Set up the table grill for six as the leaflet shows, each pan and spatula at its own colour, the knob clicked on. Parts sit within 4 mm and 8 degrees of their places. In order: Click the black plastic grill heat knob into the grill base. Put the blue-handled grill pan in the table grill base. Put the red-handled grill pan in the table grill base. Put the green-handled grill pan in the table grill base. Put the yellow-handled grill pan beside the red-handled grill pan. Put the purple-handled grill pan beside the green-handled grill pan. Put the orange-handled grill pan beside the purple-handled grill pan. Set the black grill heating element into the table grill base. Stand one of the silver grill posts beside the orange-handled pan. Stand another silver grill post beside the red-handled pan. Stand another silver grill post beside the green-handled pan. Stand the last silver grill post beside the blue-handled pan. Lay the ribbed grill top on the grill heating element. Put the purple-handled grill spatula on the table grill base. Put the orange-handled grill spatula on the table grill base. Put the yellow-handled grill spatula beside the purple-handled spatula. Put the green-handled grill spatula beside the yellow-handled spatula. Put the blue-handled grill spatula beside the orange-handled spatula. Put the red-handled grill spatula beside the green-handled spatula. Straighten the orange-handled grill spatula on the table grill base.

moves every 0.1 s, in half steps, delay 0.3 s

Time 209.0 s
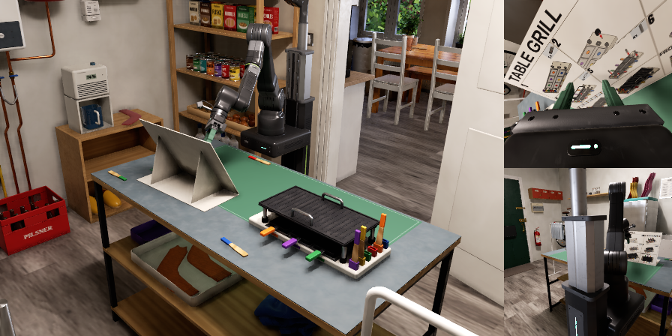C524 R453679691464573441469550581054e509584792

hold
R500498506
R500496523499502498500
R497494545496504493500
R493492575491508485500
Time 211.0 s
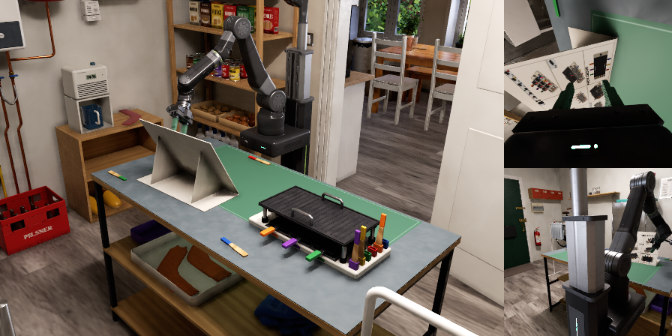C524 R416688746490569428553565555054e482581819

R404538455493522457500
R410540442492522459500
R415542431493520461500
R425538423495518464500
R436534421496516468500
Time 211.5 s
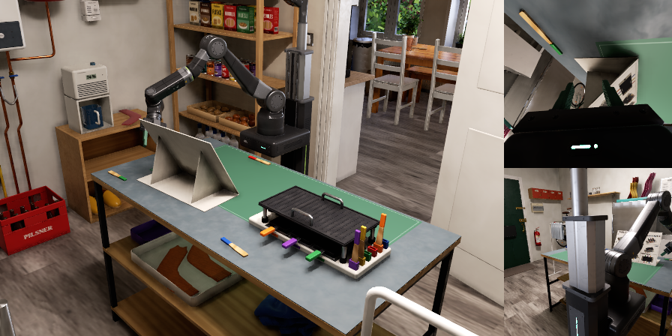C524 R388700740503564423587537534054e455603812

R447526424496512474500
R460520432497508481500
R475514446499506489500
R487508464499506496500
R496500483
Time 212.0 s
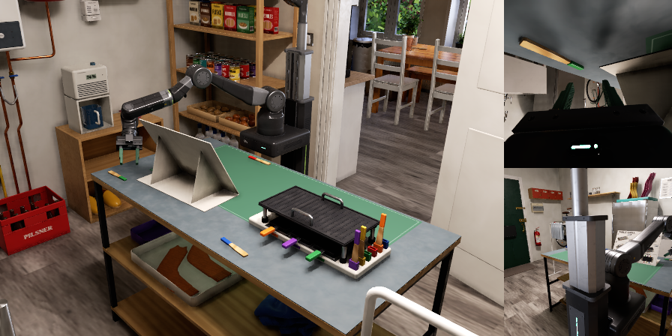C524 R368711720512559420598506519054e439635801

hold
R502496499
hold
R502502499
R501518496498498500500
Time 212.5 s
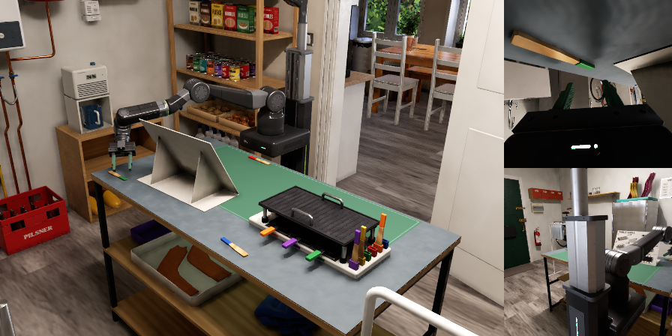C524 R363713712512557419599500515054e437648797

R500530494
R500534498
R502526500
R504518501
R504512501
hold
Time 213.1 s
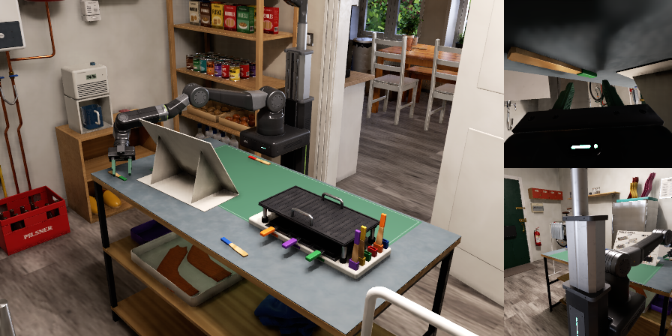C524 R363719711513557419599500516054e436654797

hold
R502498500500500500460
R502498500500500500460
R502498500500500500460
hold
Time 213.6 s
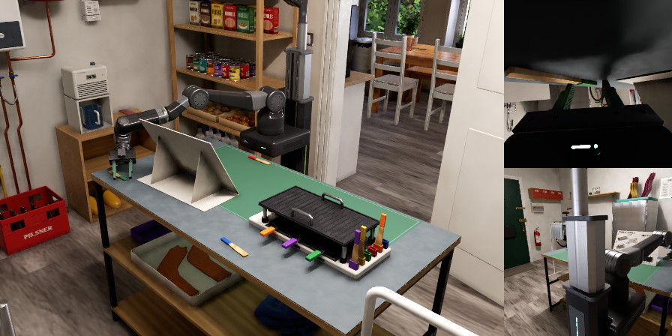C524 R363722711513557419599500516054e436655796

R504498501500500500460
R504500501500500500490
R502498500500500500492
R502498500502500500492
R502498500502500500492
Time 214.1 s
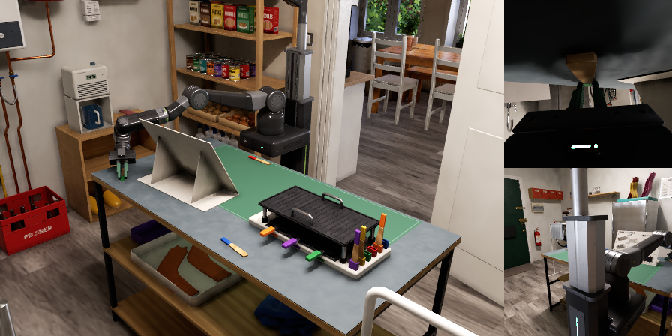C524 R363722711513557419599500516015e436656796

hold
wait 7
R504498499
hold
R504498499
hold
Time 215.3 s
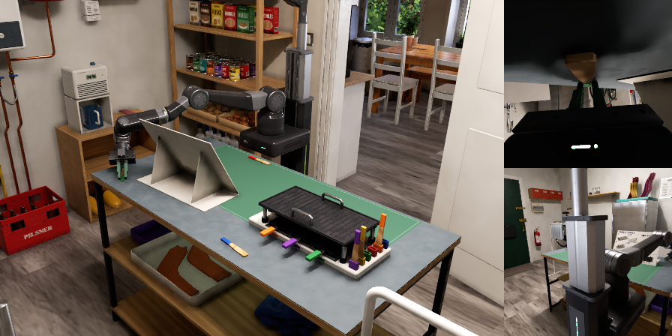C524 R363722711513557419599500516015e436656796

hold
R506480501
R509458506500498500500
R522440526500496502500
R537434547500494500500
R555428566502490500500
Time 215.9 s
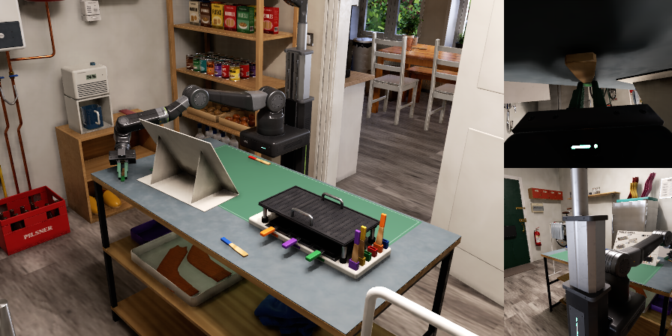C524 R364721711513557419599500516015e436654796

R566432579504486501500
R573438587502484500500
R578448588502484499500
R589456589502482499500
R597464587502482500500
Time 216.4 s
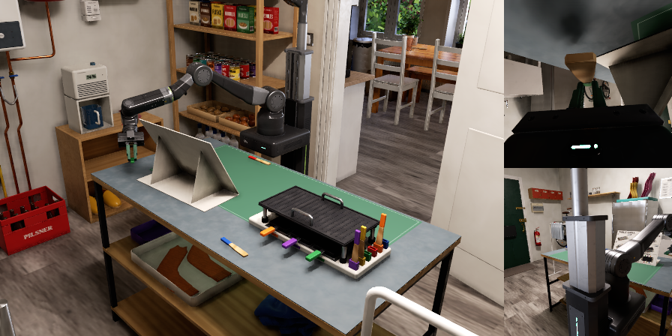C524 R375703725518558420597501523015e442626804

R603478582502480500500
R608494571502480499500
R612520554500482498500
R613540533500482498500
R608562507500482498500
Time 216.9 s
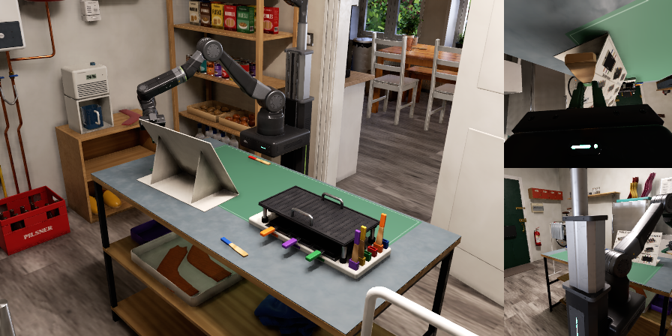C524 R399693748530559425593501537015e454602816

R597578486499484498500
R579582475498488500500
R561572470500492500500
R542554474500494500500
R525536482
